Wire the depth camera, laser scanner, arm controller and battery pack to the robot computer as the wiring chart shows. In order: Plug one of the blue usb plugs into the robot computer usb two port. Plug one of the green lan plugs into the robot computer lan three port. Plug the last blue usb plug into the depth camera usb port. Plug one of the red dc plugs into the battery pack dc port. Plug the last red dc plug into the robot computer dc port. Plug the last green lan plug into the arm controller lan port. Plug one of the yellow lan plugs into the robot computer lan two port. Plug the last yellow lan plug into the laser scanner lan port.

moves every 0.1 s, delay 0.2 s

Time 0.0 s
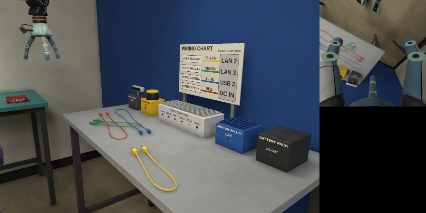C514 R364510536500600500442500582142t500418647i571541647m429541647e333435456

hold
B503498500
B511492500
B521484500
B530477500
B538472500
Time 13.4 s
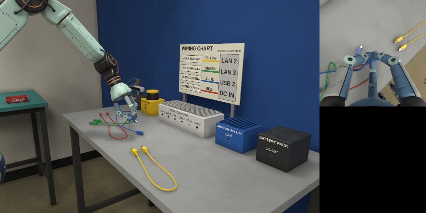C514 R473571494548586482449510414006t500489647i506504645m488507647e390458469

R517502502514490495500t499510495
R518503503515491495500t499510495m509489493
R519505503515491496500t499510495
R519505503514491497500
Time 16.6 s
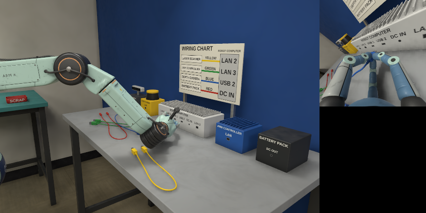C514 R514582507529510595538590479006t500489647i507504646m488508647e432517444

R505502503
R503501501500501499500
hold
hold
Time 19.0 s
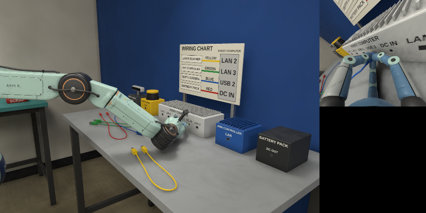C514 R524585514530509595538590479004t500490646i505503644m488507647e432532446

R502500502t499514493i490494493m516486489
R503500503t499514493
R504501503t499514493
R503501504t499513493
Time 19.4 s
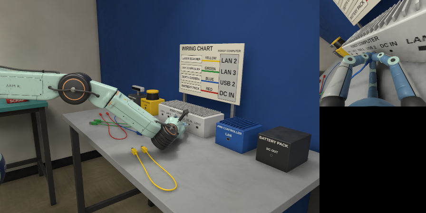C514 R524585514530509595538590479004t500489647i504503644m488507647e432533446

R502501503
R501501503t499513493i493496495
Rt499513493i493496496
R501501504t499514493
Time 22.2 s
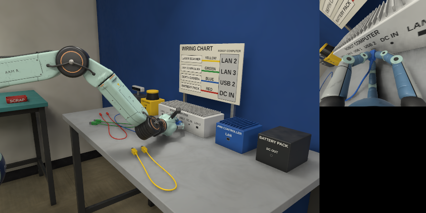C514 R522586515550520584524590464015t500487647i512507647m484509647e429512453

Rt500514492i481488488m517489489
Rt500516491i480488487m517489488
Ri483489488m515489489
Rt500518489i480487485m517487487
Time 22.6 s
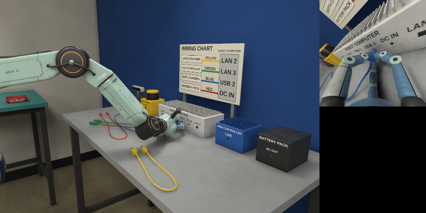C514 R522586515550519584524590465009t500488647i510506646m488508646e429512453

R502500502t500520488i478486483m519485485
R505499504t500521487i477485482m520484484
R507499506i478485483
R507500507t500520488i480485484
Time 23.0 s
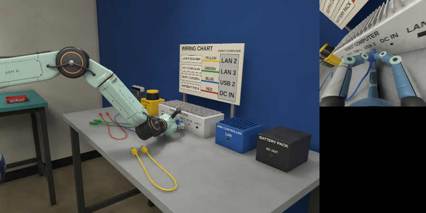C514 R522585515550519584524590465007t500489646i508506645m489508645e429512453

hold
R504500506i482485486m519483484
R504500507
R505501507i483485487m519482484
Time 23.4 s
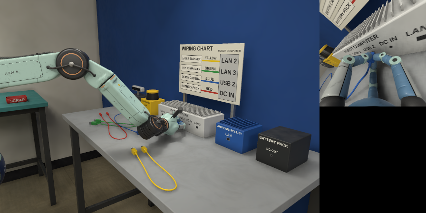C514 R524585515550520584524590465006t500490645i506506644m489508645e430513453

R504501507
hold
R503501507i485485487
hold
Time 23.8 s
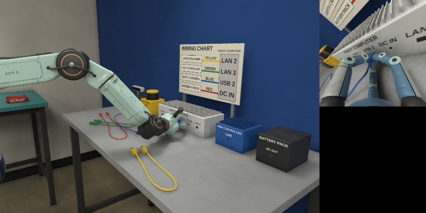C514 R524585515550520584524590465005t500490645i505505644m489508645e430514453

R504501507
hold
Ri486485488m518481484
hold
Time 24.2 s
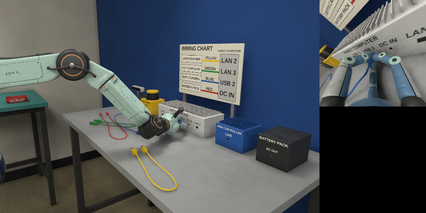C514 R525585516550519584524590465005t500490645i505505644m489508645e430514453

hold
R500501502
R499500503
R498500503
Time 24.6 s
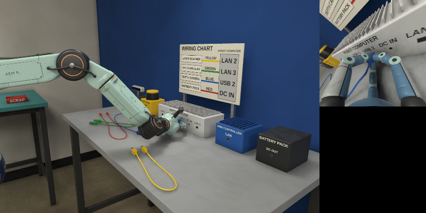C514 R524585516550519584524590465005t500489646i506505644m489507645e430514453

R497500502i487485489m518481484
hold
hold
R500500500500500500500
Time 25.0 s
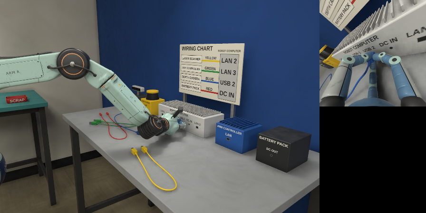C514 R524585516551519584524590465005t500489646i506505644m489507645e430513453

hold
Rt500521487i488486490m517480484
hold
R500500500500500500500
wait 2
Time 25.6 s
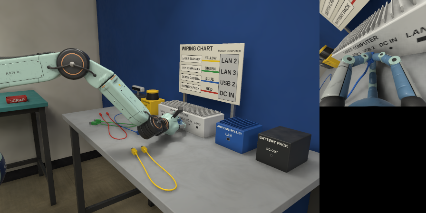C514 R524585515551519584524590465005t500489646i506504644m488507645e430513453

Ri489487491m517480484
Ri489489492m517482485
R499500501t500510495i495494497m509491494
R498501501500499501500t500499500i501500500m500500501
R497501501t500498500i502501500m498501500
Rt500496500i503502500m496502500
Rt500493499i509505500m493503499
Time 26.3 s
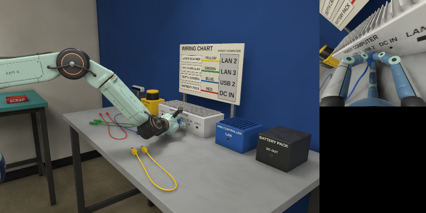C514 R524585515551519584524590465008t500487647i507504645m488508646e430513453

Rt500492500i511506501m492504500
Rt500495500i509505502m497502501
Ri504502502
R501500499m501500501
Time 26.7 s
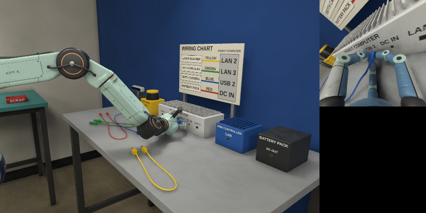C514 R523585516550520584524591465025t500479646i516510645m481511645e430513453

R501500496m501500501
R501499491
R502499486
R501496479
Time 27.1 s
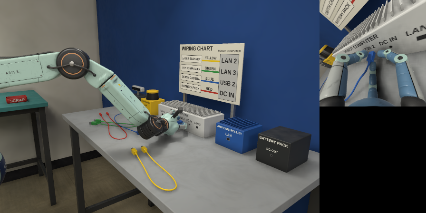C514 R524585515550520584524590465027t500478646i518511647m481511647e430513453

R499491472m500500499
R493480470
R485468470
R481466477500501502500
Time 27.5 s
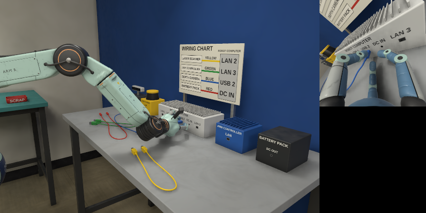C514 R523582504551520584524591465027t500478646i518511647m482511647e430510448

R482472486500504506500
R485482494500507509500
R488490500500510512500
R489495504500512514500
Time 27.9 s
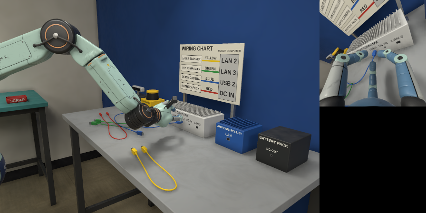C514 R516569495553522582517592464027t500478646i518511647m482511646e425492443

R489496505500512514500
R488496505500512514500
R488496506500513514500
R487496508500513514500
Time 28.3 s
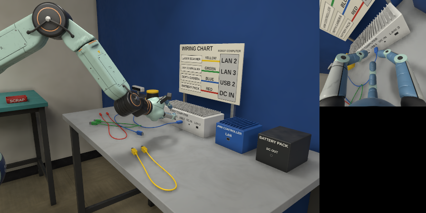C514 R511567496561533572492593464027t500478646i518511647m482511646e418480447

R485496508501513514500
R483497508501513513500
R483498509501513513500
R483498510501513513500
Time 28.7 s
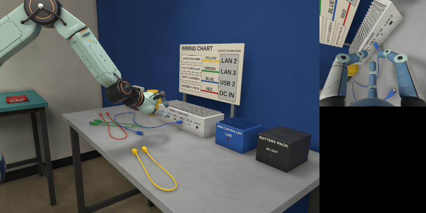C514 R505566499566546559466589469027t500478646i518511647m482511646e410471452

R482498511502513513500
R481498512502513514500
R482498512502513513500
R482499512503513513500
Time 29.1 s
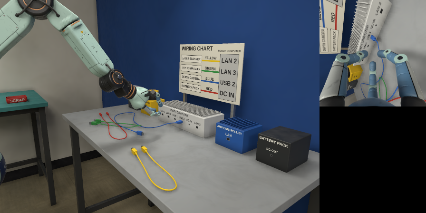C514 R497566503566558548444580481027t500478646i518511647m482511646e402464457

R481500513503513513500
R480500513503513513500
R481501513503512513500
R481502514502513513500
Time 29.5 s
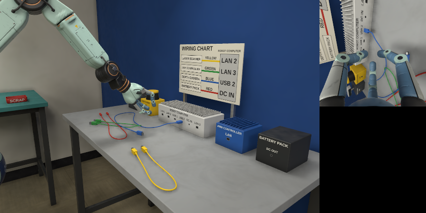C514 R489565508562569537427568497027t500478646i518511647m482511646e396459461

R481502514502513513500
R484502511502509510500
R492501506
hold
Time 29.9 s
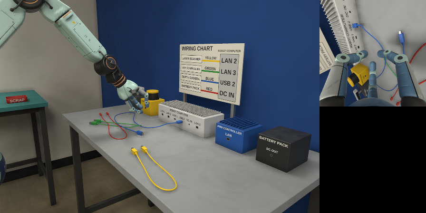C514 R480566514555578529416553515027t500478646i518511647m482511646e391457464

hold
R499500501501501501500
R492501506502506506500
R484502512503510511500
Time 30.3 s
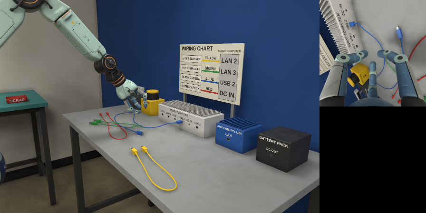C514 R479566514553580529415551517027t500478646i518511647m482511646e391457465

R481502514503512513500
R481502513503513513500
R481502513502513513500
R482503513502513514500
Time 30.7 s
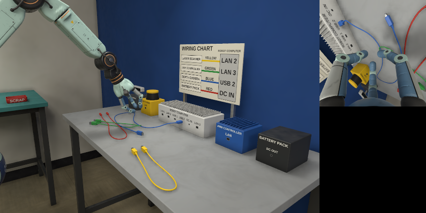C514 R472567519545586525412536532027t500478646i518511647m482511646e389457467

R483503513503512514500
R484503512503512514500
R484504512502512514500
R483505513501512514500
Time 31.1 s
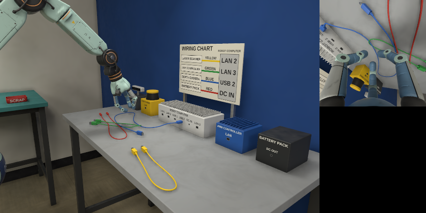C514 R464569524530593521415517550027t500478646i518511647m482511646e389458470

R483504513501512514500
R484503512502512514500
R486504512502512514500
R486504512501511515500
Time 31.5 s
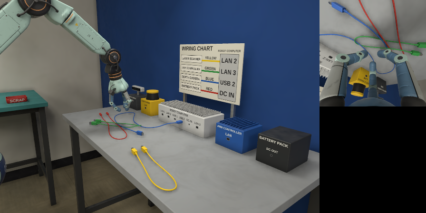C514 R456571530514597518424499565027t500478646i518511647m482511646e390461473

R486504511500511515500
R487504510501511515500
R487505509501511515500
R487505509500511515500
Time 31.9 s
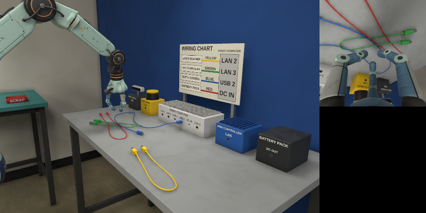C514 R449572535496598518439483578027t500478646i518511647m482511646e393465476

R488505508500510516500
R489505508500510516500
R489505507499510516500
R490506507499509516500
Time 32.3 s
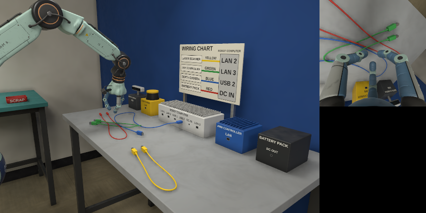C514 R443574539476595521458471586027t500478646i518511647m482511646e398471479

R491506506500509516500
R492506506499509516500
R492506506499508517500
R493506505499507517500
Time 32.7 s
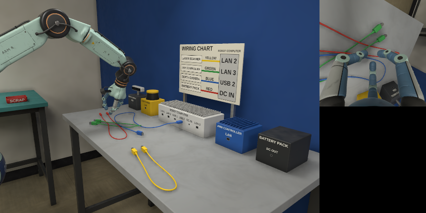C514 R438576542457587524479465591027t500478646i518511647m482511646e403479481

R495506504499507515500
R495505504500506513500
R496503503500504510500
R497503502500502507500
